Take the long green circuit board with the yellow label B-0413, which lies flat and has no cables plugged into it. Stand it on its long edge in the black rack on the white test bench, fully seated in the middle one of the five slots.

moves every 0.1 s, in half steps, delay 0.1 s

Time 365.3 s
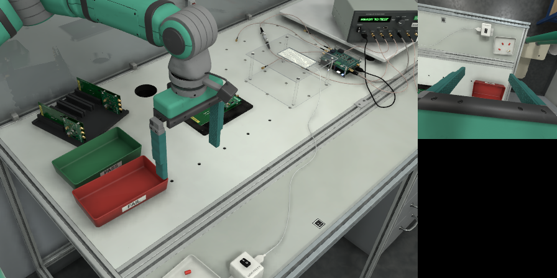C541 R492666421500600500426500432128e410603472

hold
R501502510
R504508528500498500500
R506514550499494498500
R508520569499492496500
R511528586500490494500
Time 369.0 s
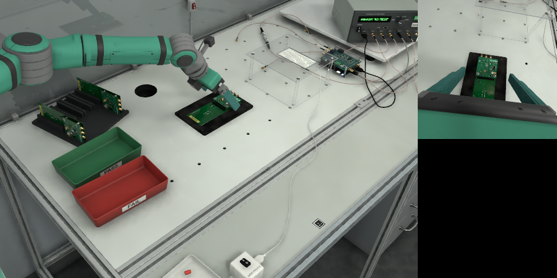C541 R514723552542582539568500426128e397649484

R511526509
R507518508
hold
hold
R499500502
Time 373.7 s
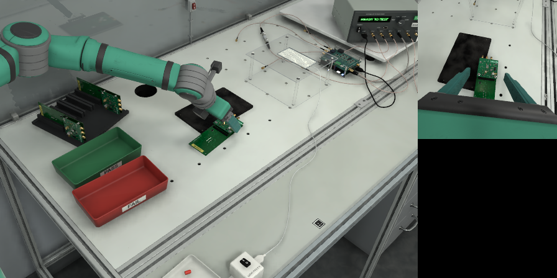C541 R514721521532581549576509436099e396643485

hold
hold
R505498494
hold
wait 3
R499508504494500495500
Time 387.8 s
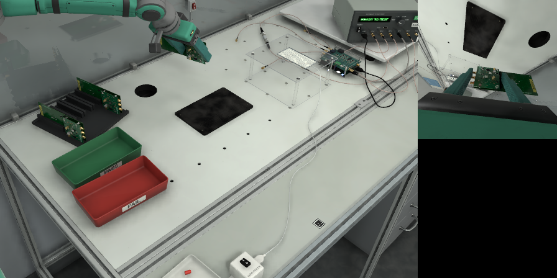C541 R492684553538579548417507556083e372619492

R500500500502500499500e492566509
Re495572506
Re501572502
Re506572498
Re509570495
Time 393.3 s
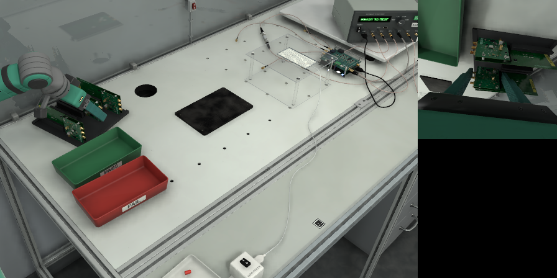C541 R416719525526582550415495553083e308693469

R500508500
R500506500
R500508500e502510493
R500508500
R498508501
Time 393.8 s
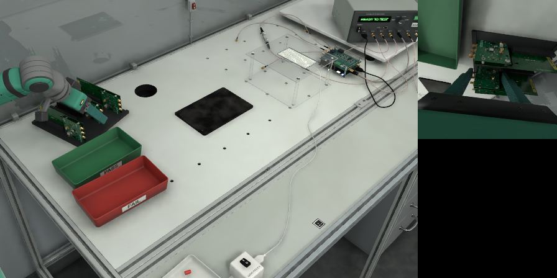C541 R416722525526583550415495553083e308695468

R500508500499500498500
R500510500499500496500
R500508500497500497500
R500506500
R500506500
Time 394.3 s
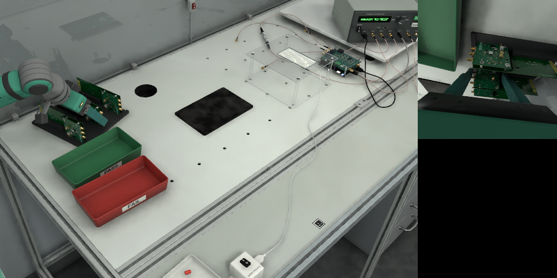C541 R415724525528583549415498553083e307697467

R500506500
R498506501
hold
R500500500500500500500
hold
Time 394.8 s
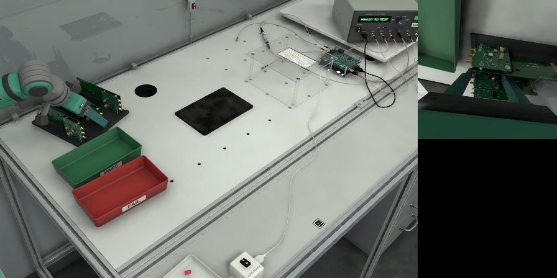C541 R415725525529583549415498553083e307698466

hold
hold
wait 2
R500500500500500500518
hold
hold
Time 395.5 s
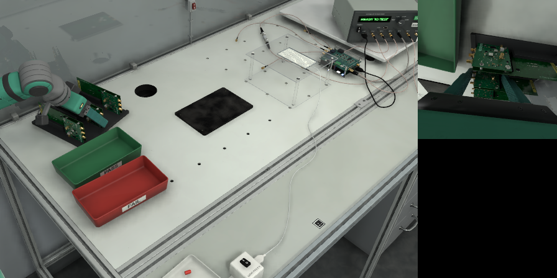C541 R416725525528583549415498553085e307697466

R498500501
hold
R499492498
R498484494
R497472490499498498500
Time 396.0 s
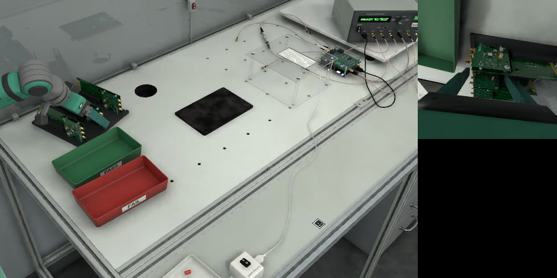C541 R415725525528583549415498553101e307697466

R495458489500494492500
R496446487499488482500e495510491
R500438487496480472503e501524481
R510432493494478466500e510524485
R522432496496478466500e519522492
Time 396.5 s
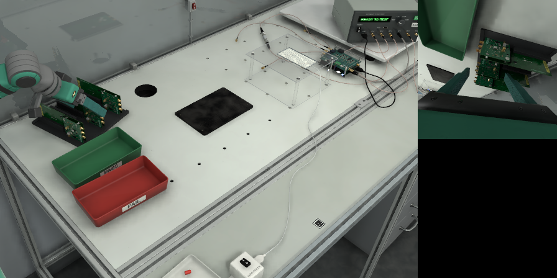C541 R415712521534579551411510544103e306698465

R530436502497480470500e528512504
R535442504497484476503e534502515
R535454506499488484500
R529466506502492491500
R521480502501498496500
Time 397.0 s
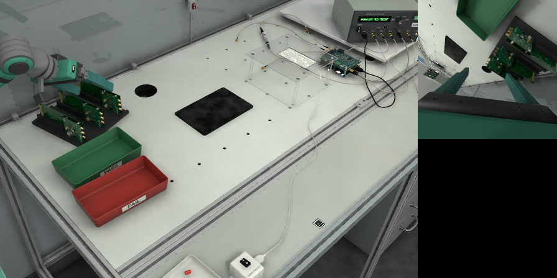C541 R422695522544571555410534528107e313700467

R507492502
hold
hold
hold
hold
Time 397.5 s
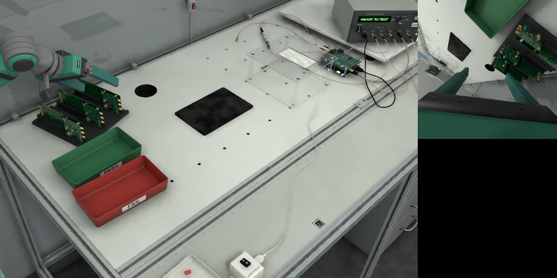C541 R425693522545570556411536527107e315699468

hold
R500500500
R502500499
hold
hold
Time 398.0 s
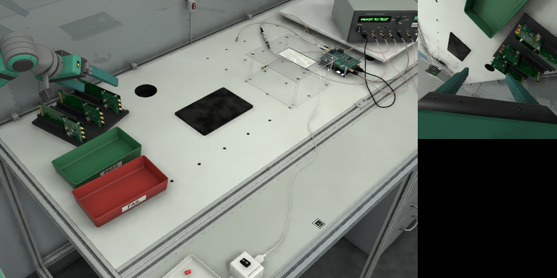C541 R425693522545570556411536527107e315699468

hold
hold
hold
hold
hold
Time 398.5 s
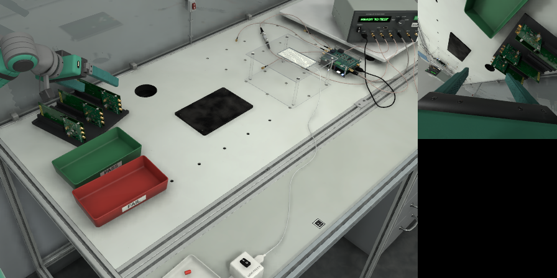C541 R425693522545570556411536527107e315699469

done
